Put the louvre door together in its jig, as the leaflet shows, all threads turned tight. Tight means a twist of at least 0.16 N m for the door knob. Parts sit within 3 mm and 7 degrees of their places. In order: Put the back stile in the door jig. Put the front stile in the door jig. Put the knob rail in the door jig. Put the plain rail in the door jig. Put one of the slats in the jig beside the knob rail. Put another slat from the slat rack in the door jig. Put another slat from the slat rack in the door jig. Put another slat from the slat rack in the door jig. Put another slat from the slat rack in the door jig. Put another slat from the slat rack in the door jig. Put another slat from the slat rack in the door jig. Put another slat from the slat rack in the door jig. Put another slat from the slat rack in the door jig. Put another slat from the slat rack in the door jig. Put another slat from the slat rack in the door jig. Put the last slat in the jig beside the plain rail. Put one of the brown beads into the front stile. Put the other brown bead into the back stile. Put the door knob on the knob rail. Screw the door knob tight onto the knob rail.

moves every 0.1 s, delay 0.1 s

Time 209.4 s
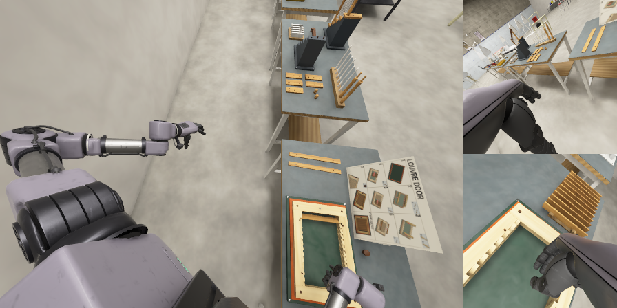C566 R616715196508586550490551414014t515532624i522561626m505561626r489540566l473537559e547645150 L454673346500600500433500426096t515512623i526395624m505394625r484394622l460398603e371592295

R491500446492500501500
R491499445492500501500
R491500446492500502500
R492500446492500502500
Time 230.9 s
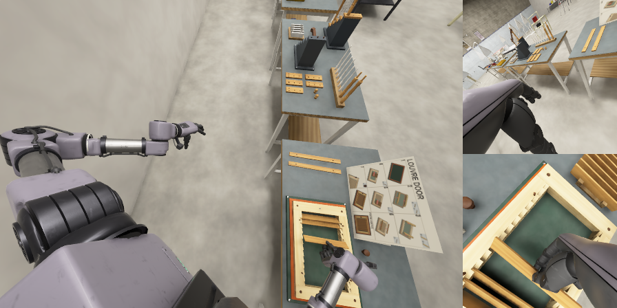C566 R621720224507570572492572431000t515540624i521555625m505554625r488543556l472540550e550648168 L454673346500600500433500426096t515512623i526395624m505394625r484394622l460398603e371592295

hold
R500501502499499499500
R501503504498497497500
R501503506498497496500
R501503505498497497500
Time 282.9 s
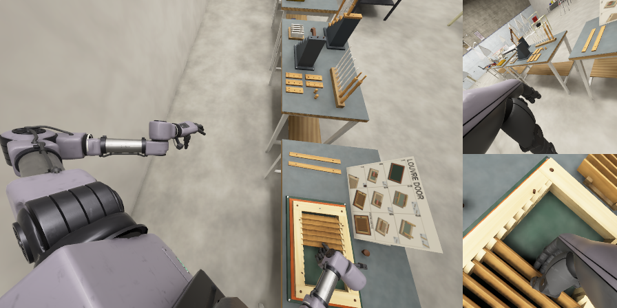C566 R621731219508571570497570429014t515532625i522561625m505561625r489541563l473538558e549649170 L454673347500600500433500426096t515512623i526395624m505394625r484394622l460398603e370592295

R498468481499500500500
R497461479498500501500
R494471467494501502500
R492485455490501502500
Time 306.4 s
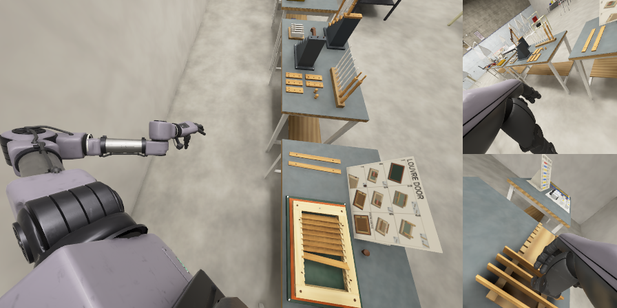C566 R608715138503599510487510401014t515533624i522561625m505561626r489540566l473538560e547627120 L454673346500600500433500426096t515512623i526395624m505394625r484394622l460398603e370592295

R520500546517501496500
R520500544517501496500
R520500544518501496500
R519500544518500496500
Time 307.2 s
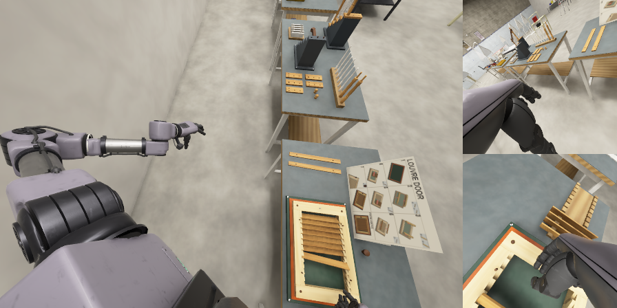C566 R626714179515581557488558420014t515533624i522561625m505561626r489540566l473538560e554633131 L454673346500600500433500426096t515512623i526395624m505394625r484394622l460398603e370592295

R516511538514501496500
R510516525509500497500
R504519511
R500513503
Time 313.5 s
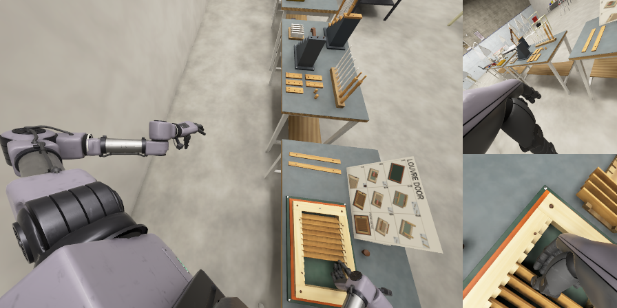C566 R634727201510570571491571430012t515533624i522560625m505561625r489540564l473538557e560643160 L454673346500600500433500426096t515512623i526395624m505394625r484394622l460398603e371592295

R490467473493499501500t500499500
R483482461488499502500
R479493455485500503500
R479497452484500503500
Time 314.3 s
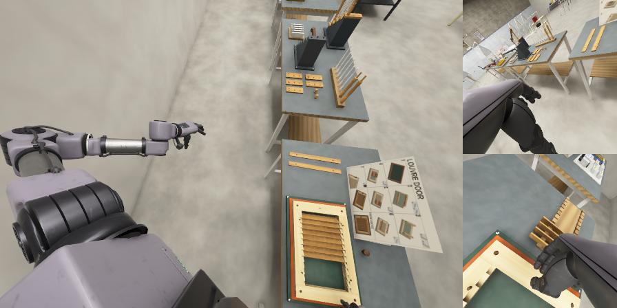C566 R620715165506592539488540409014t515532624i522561625m505561625r489540566l473538559e554633130 L454673346500600500433500426096t515512623i526395624m505394625r484394622l460398603e371592295

R480500454483500502500
R479500454484500502500
R479500454484500503500
R480501453483500503500
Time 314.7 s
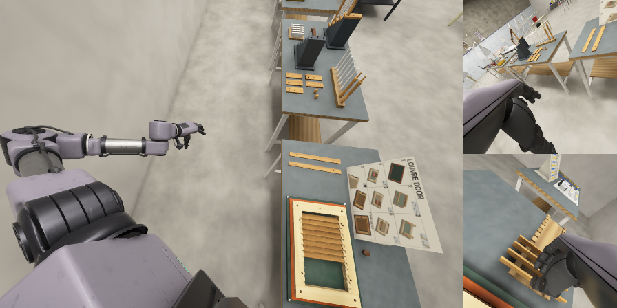C566 R611715143502599516487516402014t515532624i522561625m505561625r489540566l473538559e550629123 L454673346500600500433500426096t515512623i526395624m505394625r484394622l460398603e371592295

R482509459485500502500
R484519465487500502500
R489525478492500501500
R495525491496500500500
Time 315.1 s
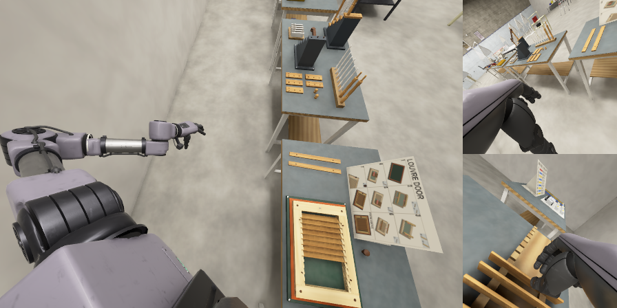C566 R603720126499600495487495401014t515532624i522561625m505561625r489540566l473538559e544631122 L454673346500600500433500426096t515512623i526395624m505394625r484394622l460398603e371592295

R499517498
hold
hold
hold
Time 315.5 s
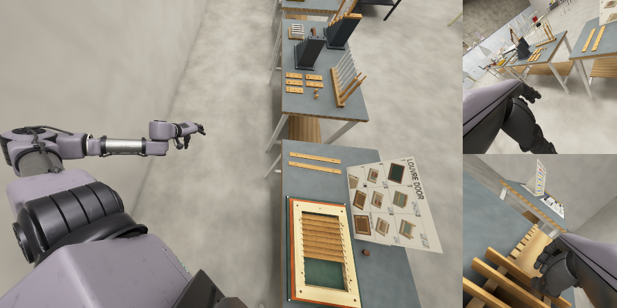C566 R603726124499600493487493401014t515532624i522561625m505561625r489540566l473538559e542636128 L454673346500600500433500426096t515512623i526395624m505394625r484394622l460398603e370592295

R500508500
R500515500501500500500
R500516501
R500512500
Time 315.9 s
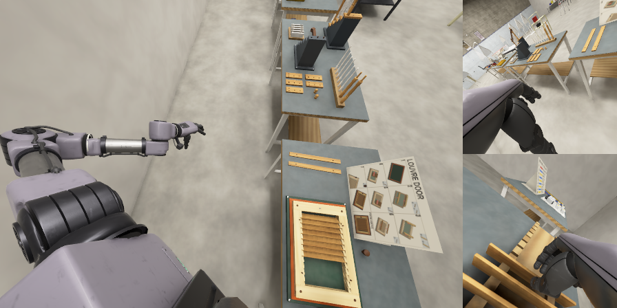C566 R602730124499600494487494401014t515532624i522561625m505561625r489540566l473538559e542637131 L454673346500600500433500426096t515512623i526395624m505394625r484394622l460398603e370592295

R500507500
hold
R500500500
Rt500502500i500499500m500498500
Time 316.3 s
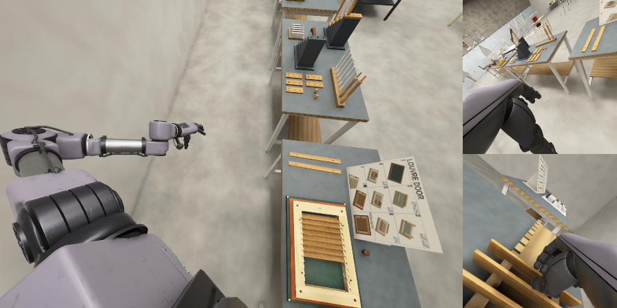C566 R602733124499600494487494401014t515532624i522561625m505561625r489540566l473538559e542639133 L454673346500600500433500426096t515512623i526395624m505394625r484394622l460398603e370592295

Rt500505500i500496500m500495500
Rt500505500
Rt500505500i500496500m500495500
Rt500505500i500496500m500495500
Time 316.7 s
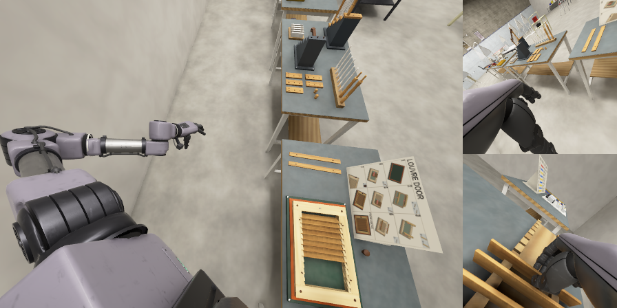C566 R602733124499600494487494401006t515536624i521558625m505557625r489540566l473538559e542639133 L454673346500600500433500426096t515512623i526395624m505394625r484394622l460398603e370592295

Rt500505500i500496500m500495500
Rt500500499i500495500m500500499
Rt501507498i500498499m500496498
Rt502519493i499493497m500490495r500500498l500500498
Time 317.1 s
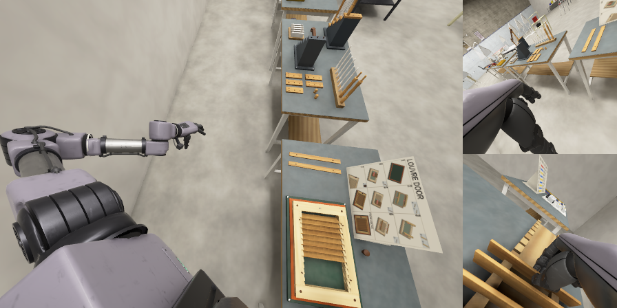C566 R602733124499600494487494401003t515537625i521555626m505555626r489540566l473538559e542639133 L454673346500600500433500426096t515512623i526395624m505394625r484394622l460398603e370592295

Rt504530487i499488494m500486493r500500497
R500498500t504532484i499485493m500484491l500500497
R500488500t504531485r500500497
R501476500r500500497l500500498
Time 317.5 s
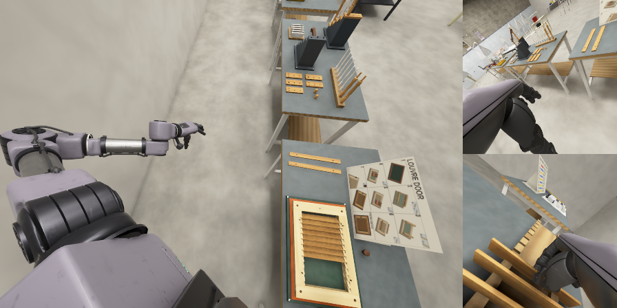C566 R602732125499600494487494401000t514540624i521554625m505554626r489540563l473538557e542639133 L454673346500600500433500426096t515512623i526395624m505394625r484394622l460398603e370592295

R502466501501500500500l500500498
R502463506503500500500t505530485r500500497l500500498
R504471520509500499500
R507483534515500499500r500501497l500501498
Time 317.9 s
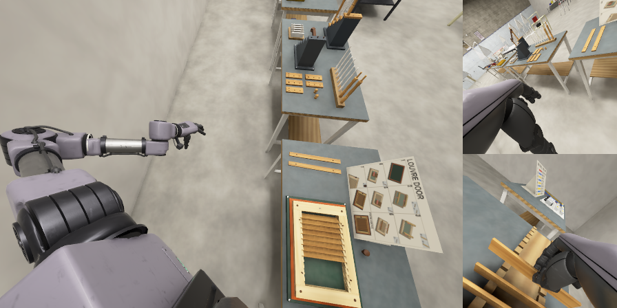C566 R603718127500600497488497401000t514540624i521554625m505554625r489540560l473538554e543631122 L454673346500600500433500426096t515512623i526395624m505394625r484394622l460398603e371592295

R510493542518500499500
R511498543518500499500
R510500543518500498500r500501498l500501498
R510501542519500498500
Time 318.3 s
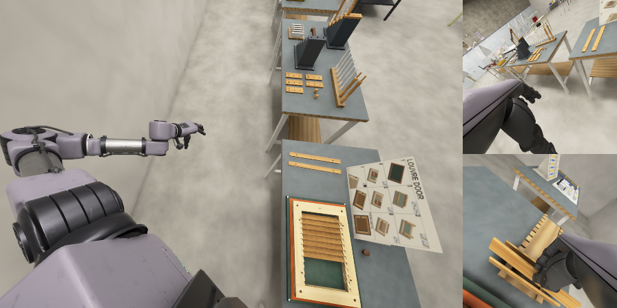C566 R607715145502597522488522403000t515540624i521555625m505554625r488541557l473539553e548625118 L454673346500600500433500426096t515512623i526395624m505394625r484394622l460398603e370592295

R510501542519500498500
R511501542518499498500
R511501544519499498500
R510501542519500499500
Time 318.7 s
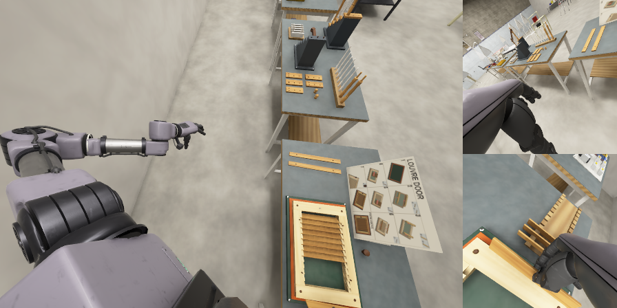C566 R612715165505588548489548413000t515540624i521555625m505554625r488542556l472539551e550627121 L454673346500600500433500426096t515512623i526395624m505394625r484394622l460398603e370592295

R510503541518500498500
R509506538516500498500
R506511529512500499500
R503515516507500499500
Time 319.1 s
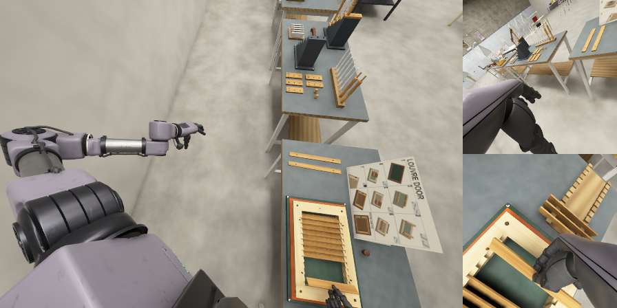C566 R616717183507573568491569428000t515540624i521555625m505554625r488542556l472539551e551631126 L454673346500600500433500426096t515512623i526395624m505394625r484394622l460398603e370592295

R501511507
R500504502501500500500
hold
hold
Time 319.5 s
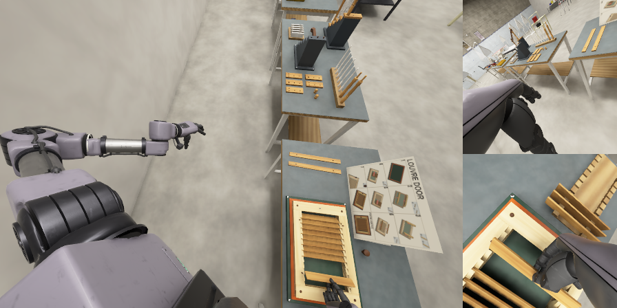C566 R616720186507570572491572431000t515540624i521555625m505554625r488542556l472539551e550635131 L454673346500600500433500426096t515512623i526395624m505394625r484394622l460398603e371592295

hold
hold
R501505506500498499500
R502509512500496498500
R502509514
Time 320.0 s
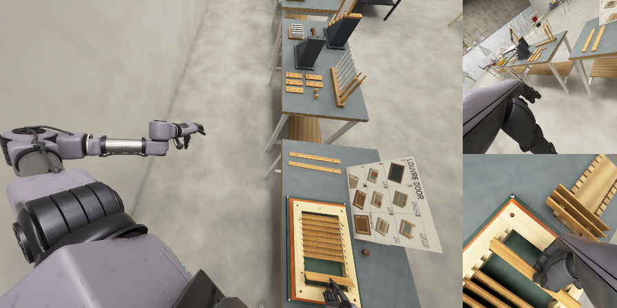C566 R616721187506570572492572431000t515540624i521555625m505554625r488542556l472539551e549636132 L454673346500600500433500426096t515512623i526395624m505394625r484394622l460398603e371592295

R501507510499498499500
R501506506499499500500
R501504505
R503502503
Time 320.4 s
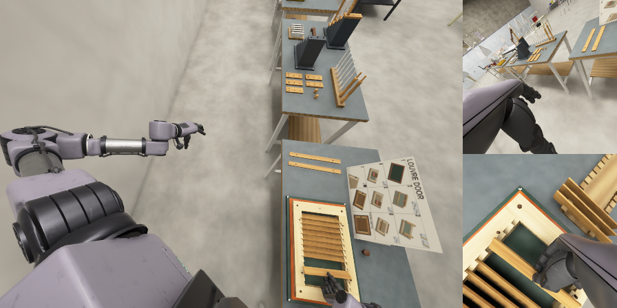C566 R617725191505570571496571430000t515540624i521555625m505554625r488542556l472539551e549640139 L454673346500600500433500426096t515512623i526395624m505394625r484394622l460398603e370592295

R503502502
R502502502500501499500
R500502503500502498500
R499502504500503498500
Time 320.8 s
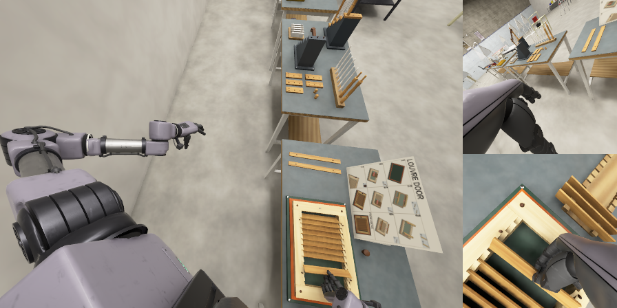C566 R618726193505570571495571430000t515540624i521555625m505554625r488542556l472539551e549641141 L454673346500600500433500426096t515512623i526395624m505394625r484394622l460398603e370592295

R500502504500502498500
hold
hold
R500500500
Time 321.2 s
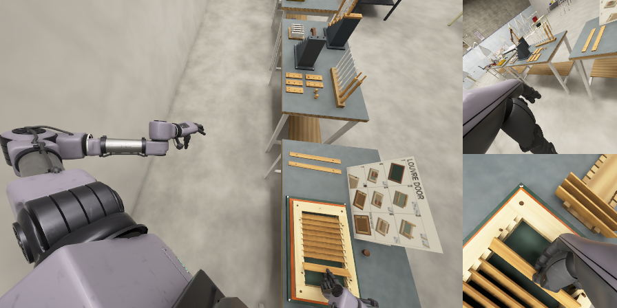C566 R618726194509570571495572430000t515540624i521555625m505554625r488542556l472539551e547642142 L454673346500600500433500426096t515512623i526395624m505394625r484394622l460398603e371592295

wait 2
R500501500
R500501502500499501500
R501503504t505529486i499484493r500501500l500501500
R502505507500499501500
